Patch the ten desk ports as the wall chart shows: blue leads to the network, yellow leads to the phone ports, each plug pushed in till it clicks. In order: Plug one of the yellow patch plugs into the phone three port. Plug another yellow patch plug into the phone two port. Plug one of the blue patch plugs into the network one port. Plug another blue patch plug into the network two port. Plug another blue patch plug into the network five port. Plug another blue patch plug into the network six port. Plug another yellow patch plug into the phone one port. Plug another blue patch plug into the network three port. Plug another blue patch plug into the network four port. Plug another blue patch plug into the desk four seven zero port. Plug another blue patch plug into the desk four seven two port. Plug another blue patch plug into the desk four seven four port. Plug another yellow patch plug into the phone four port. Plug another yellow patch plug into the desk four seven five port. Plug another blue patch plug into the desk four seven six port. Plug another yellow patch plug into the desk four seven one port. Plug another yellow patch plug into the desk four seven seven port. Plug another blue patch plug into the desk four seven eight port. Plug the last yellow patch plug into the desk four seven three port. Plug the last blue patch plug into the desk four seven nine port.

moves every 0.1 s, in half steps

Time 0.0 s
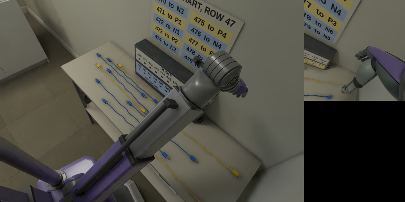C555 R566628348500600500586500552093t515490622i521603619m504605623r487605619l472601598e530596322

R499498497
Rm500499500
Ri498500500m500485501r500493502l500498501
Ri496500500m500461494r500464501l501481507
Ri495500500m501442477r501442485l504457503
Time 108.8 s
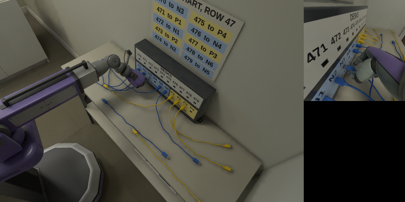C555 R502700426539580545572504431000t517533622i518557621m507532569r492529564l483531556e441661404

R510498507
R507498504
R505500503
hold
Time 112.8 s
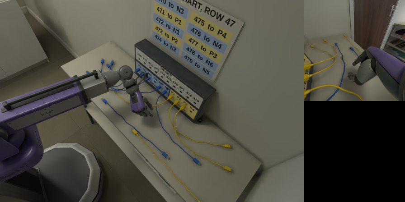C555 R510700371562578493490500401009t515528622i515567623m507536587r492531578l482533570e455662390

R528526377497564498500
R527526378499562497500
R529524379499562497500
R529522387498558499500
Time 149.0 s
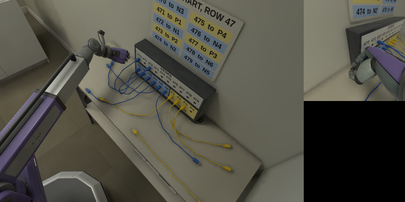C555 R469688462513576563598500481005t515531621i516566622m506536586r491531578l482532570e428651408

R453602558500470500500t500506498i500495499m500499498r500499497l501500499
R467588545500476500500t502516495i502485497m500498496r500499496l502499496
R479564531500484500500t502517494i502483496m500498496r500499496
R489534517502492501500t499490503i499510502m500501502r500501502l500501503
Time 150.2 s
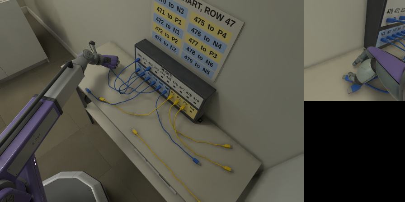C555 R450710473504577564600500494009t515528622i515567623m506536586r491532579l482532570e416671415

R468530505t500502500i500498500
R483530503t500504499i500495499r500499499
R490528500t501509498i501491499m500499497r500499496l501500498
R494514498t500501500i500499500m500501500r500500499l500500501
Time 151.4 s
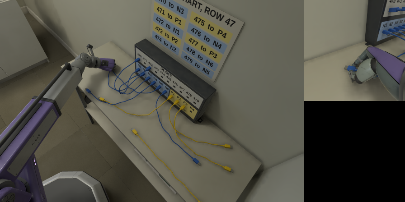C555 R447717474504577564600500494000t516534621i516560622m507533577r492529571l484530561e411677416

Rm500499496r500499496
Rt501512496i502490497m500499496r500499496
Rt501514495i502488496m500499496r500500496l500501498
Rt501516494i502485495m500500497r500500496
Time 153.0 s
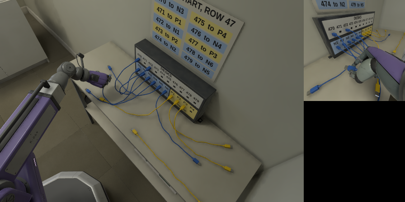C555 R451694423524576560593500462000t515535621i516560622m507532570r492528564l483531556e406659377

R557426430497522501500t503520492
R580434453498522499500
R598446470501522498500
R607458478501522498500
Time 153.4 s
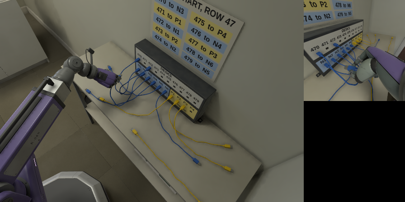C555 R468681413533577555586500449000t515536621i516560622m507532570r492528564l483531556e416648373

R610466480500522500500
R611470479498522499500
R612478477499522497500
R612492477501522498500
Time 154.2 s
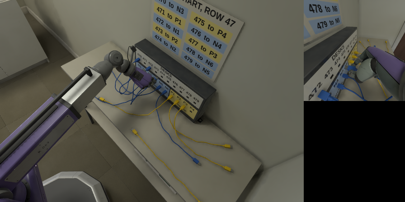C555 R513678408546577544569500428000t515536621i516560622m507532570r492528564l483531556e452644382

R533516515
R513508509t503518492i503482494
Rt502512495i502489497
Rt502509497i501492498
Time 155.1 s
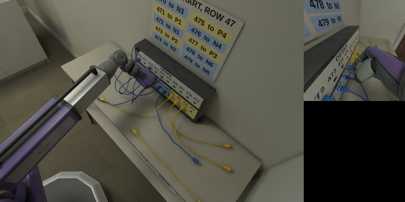C555 R515680410547577543568499427000t516536621i516561622m507532570r492528564l483531556e457646385

hold
hold
hold
R503496502501498503500
R508496506501498506500
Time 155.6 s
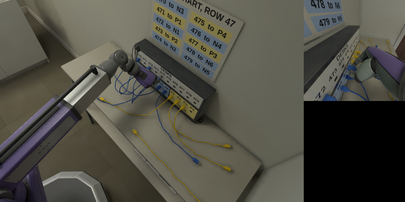C555 R516680411546577544569500427000t516536621i516561622m507532570r492528564l483531556e457646386

R508496506
R507496504t500509497
R507496504
R507498504
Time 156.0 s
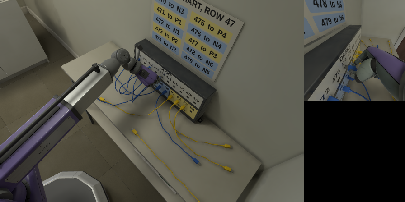C555 R517679412545578544569501427000t515536621i516561622m507532570r492528564l483531556e459645387

R505498503i501489498
Rt502511496i502487497
Rt502513495i503484496
Rt502516494i503483495
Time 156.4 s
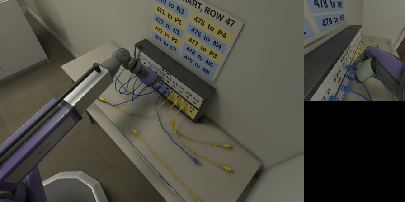C555 R517679412545578544569501427000t516536621i516560622m507532570r492528564l483531556e459645388

Rt502518492i503482494
R501500503t503523489i504476491r500501499l500500501
R502500508t504530484i505469486
R503502514t505530483i507467485
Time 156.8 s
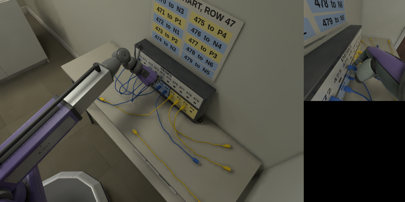C555 R518679413545578544569501427000t515537621i516561622m507532570r492529564l483531556e460645388

R507504519
R510504521t505529484
R514502522
R516504523t505528485
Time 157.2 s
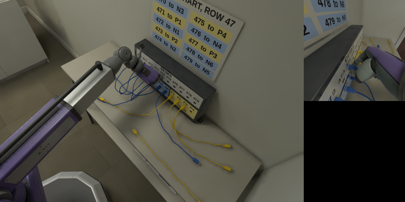C555 R519680415545578543568501427000t513539620i516563622m507532570r492529564l483531556e461645391

R511504520
R509504516
hold
hold
R502502504t507522489i506466487
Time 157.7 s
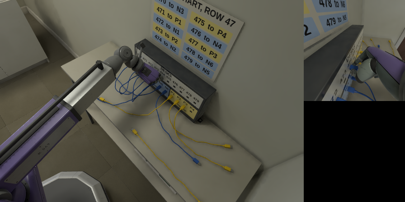C555 R519680415545578543568501427000t511541619i515564622m507532570r492529564l483531556e462645392

R498500496t505516493i504475492
R499500497t501506498i501492499
Rt499501499i500501500r500499500
Rt499500499i500501500r500500501
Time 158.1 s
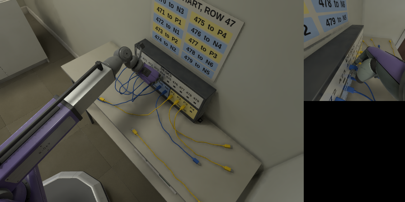C555 R519680415545578544569501427000t512539620i515565623m507532570r492529564l483531556e461645390

Ri500501500r500501500
Rt500500499i500501500r500500499
Rt500498500i500502500r500500499
R499498497t501491501i500505500m500500503r500500503l500500503
Rt502489502i499506500m500501506r499500503l500500505
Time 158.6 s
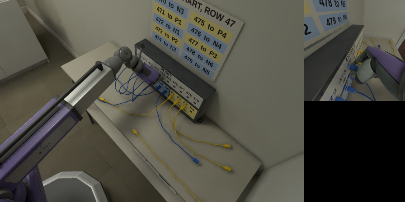C555 R519680415545578544569501428000t512536619i515568623m507532571r493529565l483531557e461645390

Rt503491502i500503500m499503512r499501509l500501510
Ri500499500m499503508l500500506
R502498494i500497500m500501504r499502505
R502494489t501501501i499500500m500502507r500502505l500501506
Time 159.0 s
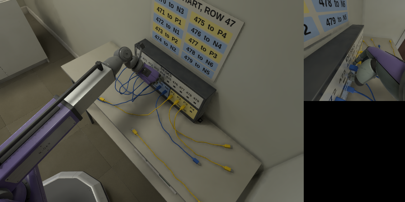C555 R519680415545578544569501428010t514527621i515570623m506535581r492530574l482531565e461645390

R490472479500496500500i500498500r500501504
R474452468500490500500t501502500i501497500m500502505r500500502
R463460444502476501500t501509498i501490499m500500499r500499498l500500499
R462486424502460501500t500499500i500498500m500501500r499500500l500501501
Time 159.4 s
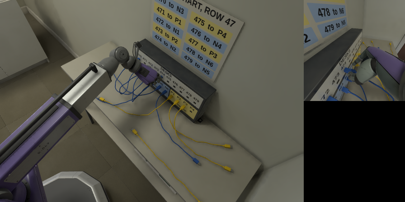C555 R515673409540578548575502434006t515530621i516566623m506536586r491531578l482532569e457639380

R472512413503448499500t500498500m500500501
R477532412503440499500r500500501
R482548416501438498500
R484554417501438498500
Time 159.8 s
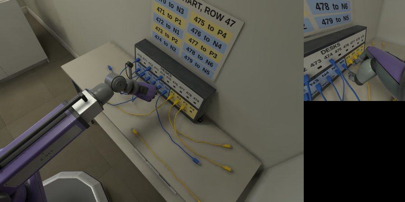C555 R509679392518577561595502469008t515528621i515566623m506536587r491531579l482532570e455645349

R490554418502438501500r500500499
R495554419502438501500
R496552420503438499500
R493550421503438499500
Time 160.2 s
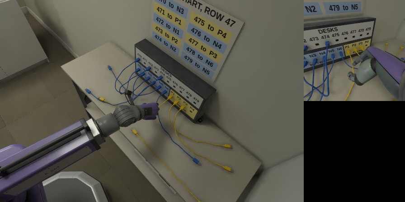C555 R506691375491577563599501513008t515528621i515567623m506536587r491531579l482533570e462655324

R481552414502436501500
R469554411500436500500
R471552415501436498500
R478550425502440501500
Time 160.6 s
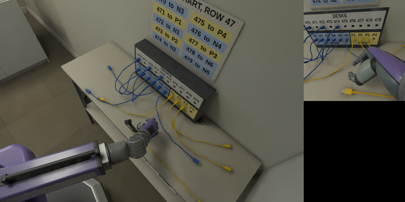C555 R500702358465577554584500554008t515528621i515567623m506536587r491531579l482533570e472664305

R486540442501452503500
R489528459499464502500
R494514477499480502500
hold
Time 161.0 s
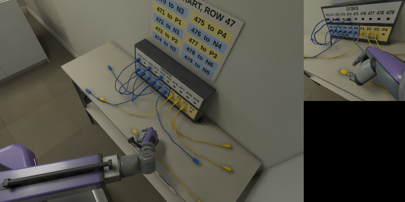C555 R497708348453576544567499574008t515528621i515567623m506536587r491531579l482533570e480670298

hold
hold
hold
R486510510498498499500
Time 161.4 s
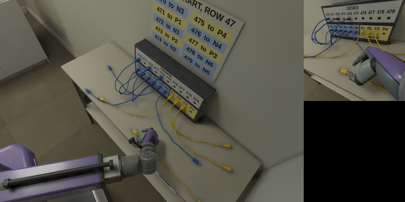C555 R497708348452576543567500574008t515528621i515567623m506536587r491531579l482533570e481670298

R474520521498496499500
R470526523
R475526519500498500500i500498500
R481526514t500501500i500497500m500500499
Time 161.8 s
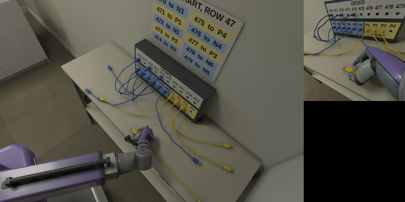C555 R492713352451577542565500576008t515528621i515566623m506536587r491531579l482533570e477674301

R490524508t500506499i501492499m500499498r500499497l501500499
R496514502t500502501i500501500m500500499r500500499l500500501
Ri500502500l500500501
Rm500501501
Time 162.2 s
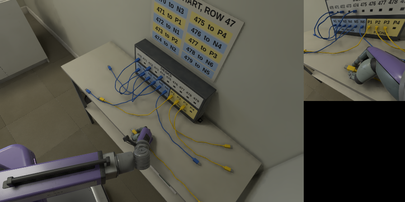C555 R491717353451577542565500576003t516532622i516564622m506536586r491531578l482532570e476676302

Rt499501501i500497500
Rt499504500i499500500
Rt499505500i499500500
Rt499505500i500498500
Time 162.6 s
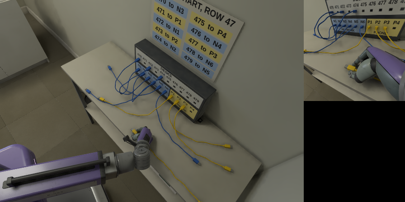C555 R491717353451577541565501576001t516534622i515564622m506537587r491532578l482532570e476676302

Rt499504500i501496499
Rt499501499i500499500
Rt499508496i501493498m500499498r500499498l501500499
Rt500516493i502485496m500498496r500499496l501499496
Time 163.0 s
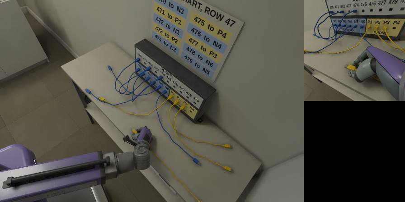C555 R491717353451577541565501576000t516536622i516563622m506536586r491531578l482532570e476676302

Rt500514494m500498496l502499496
Rt500508497i501492498m500498496r500499496l502499496
Rm500498496r500499496l502500496
Rm500498496r500499496l501499496
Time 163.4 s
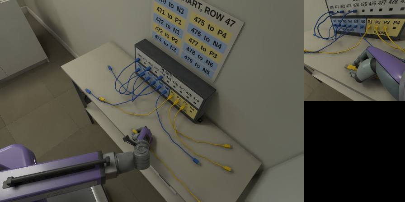C555 R491717353451577542565501576000t516537621i516563622m507534581r491530574l483531564e476676302

Rm500499496r500499496l501499496
Rm500499496r500499496l500499496
Rm500499496r500499496
R504486498500504500500m500499496r500499496
R514460493500510500500m500499496r500500496l500501498
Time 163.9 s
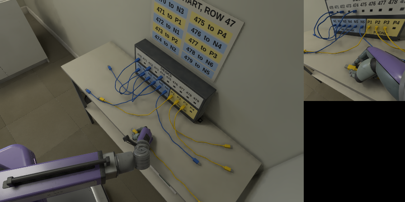C555 R491716353452577542566501575000t516537621i516563622m507532575r492528568l483530559e476675302

R529454493501522498500
R546468500501536498500t501507498m500500497r500500496
R555482508500546500500t502509497i502489498
R557482512500550500500t502512496i502487497m500501498r500500497
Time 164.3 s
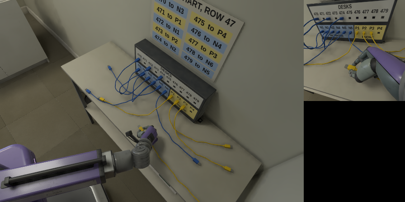C555 R499709353460577550579500562000t516537621i516563622m507532572r492529565l483531557e474670302

R556480514501552498500t502514494i502485496m500501498
R554480513501554498500t502516493i503483495
R553482512500554500500t502518492i503481494
R556480514500552500500t502519492i503480494
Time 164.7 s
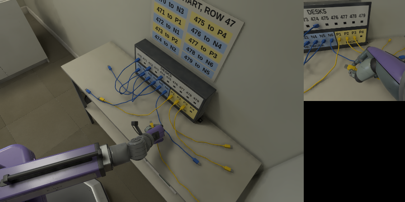C555 R512705357483577562597501525000t516537621i516562622m507533570r492529565l483531557e471667307

R558480515499552497500
R556480514499552497500
R553480514501552498500
R555478515500552500500
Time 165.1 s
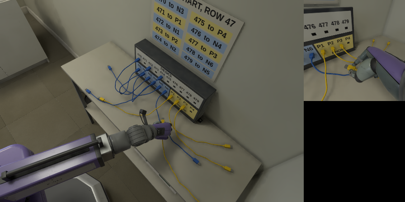C555 R525701360507577564599501489000t516537621i516561622m507533570r492529564l483531557e471664317

R556476517498554499500
R558476518499554497500
R558476518499552497500
R559480516498552499500
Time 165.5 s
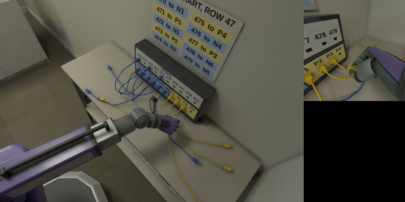C555 R538697364529577557588501453000t516537622i516561622m507533570r492529564l483531557e476660332

R558488518498548499500
R556500521499542497500
R548512525501530498500
R535524524
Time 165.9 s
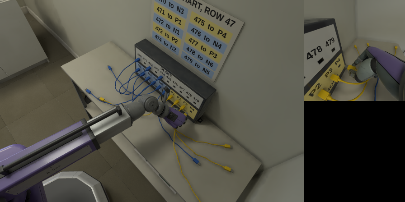C555 R549696367544577547573500431000t516537622i516561622m507533570r492529564l483531557e485660347

R520522516t502516493i502485495
R508510506t502510496i501491498l501500500
Rt502508497i501493498
hold
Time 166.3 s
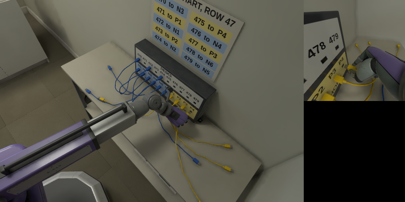C555 R553700370545577545570500429000t517537621i516562622m507533570r492529564l483531556e488662350

hold
Rt501508497
hold
R502496501496500502500
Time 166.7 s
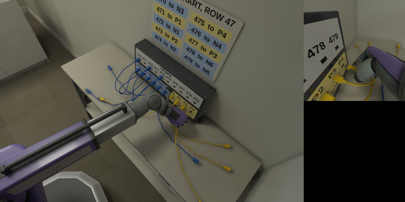C555 R553700370545577545570500429000t517537621i516562622m507533570r492529564l483531556e488662350

R505496506492498504500
R507496507
R507498507496500502500
R507498507499500502500
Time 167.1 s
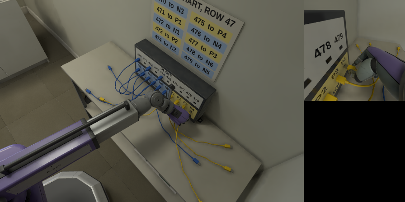C555 R554700372543580542571499429000t517537621i516562622m507533570r492529564l483531556e490661353

R509498508
hold
Rt501509497i501491498
R500498500t501511496i501489497l500500501
Rt502513495i502487496
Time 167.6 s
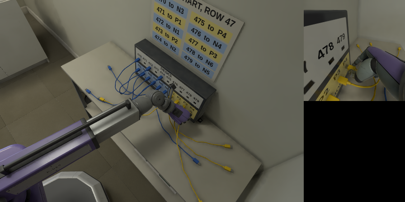C555 R555699373543580542571499429000t516537621i516562622m507533570r492529564l483531556e491661354

R502498501t502518493i503481495
R502500508t504527487i505472489m500500501l501500502
R503502514t504530484i506468486l501500501
R505502518t505531484i507466485m500499500
